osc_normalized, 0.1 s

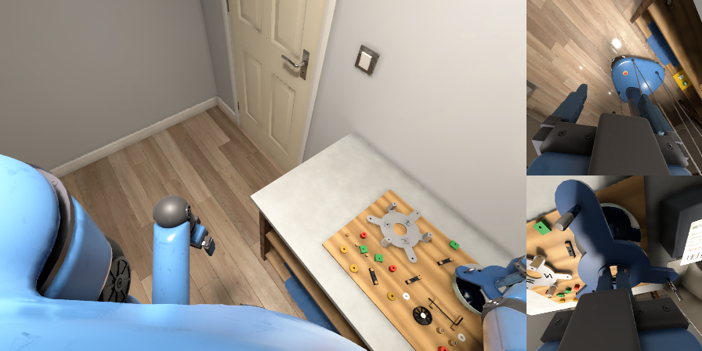R 431 -582 128, -21 20 -96, -69 -73 0, 11. L 265 286 155, 0 0 -100, 0 -100 0, 94. Base. Camera 100 20 881, 53 17 -83, 31 -95 0

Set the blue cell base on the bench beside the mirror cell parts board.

[0.000, 0.000, 0.000, 0.000, 0.000, 0.000, 0.45, 0.000, 0.000, 0.000, 0.000, 0.000, 0.000, -1.00, 0.010, 0.009, -0.002]
